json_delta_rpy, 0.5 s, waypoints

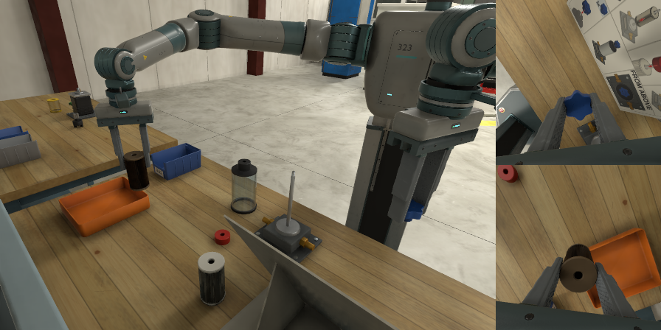R 590 -652 170, -1 1 -100, 64 -76 -2, 53. L 626 -4 260, 0 0 -100, 79 -62 0, 40. Base. Camera 1091 -75 536, -80 -38 -46, -44 90 2

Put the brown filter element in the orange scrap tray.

{"right": {"position": {"x": 13.7, "y": -60.3, "z": -36.5}, "rotation": {"roll": -0.6, "pitch": -0.4, "yaw": -19.7}, "grip": 0.34}, "left": {"position": {"x": -0.3, "y": -0.1, "z": 0.3}, "grip": 0.24}, "base": {"forward": 0.0, "left": 0.1, "turn_left": 0.0}}
